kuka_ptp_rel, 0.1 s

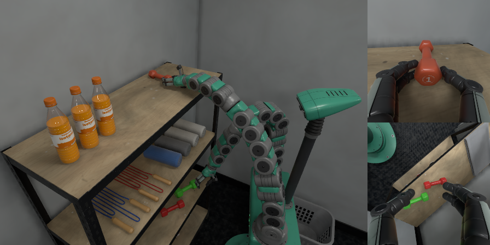R joints -30 2 -1 34 11 5 -20, 455 21 906, 29 18 -94, 71 62 34, 55, tips 0 -37 145, 12 36 146, -12 36 146. L joints -9 7 -8 8 26 16 84, 716 -154 1524, 83 -50 -24, -51 -86 0, 41, tips 0 30 145, 12 -28 146, -12 -28 147. Camera 324 1015 2061, 21 -80 -56, -97 -25 0

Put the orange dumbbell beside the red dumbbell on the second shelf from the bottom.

R: GRIP(56.2)
L: PTP_REL {A1 -0.72, A2 -0.90, A3 0.30, A4 1.01, A5 0.57, A6 -0.23, A7 -1.20}
L: GRIP(26.1)
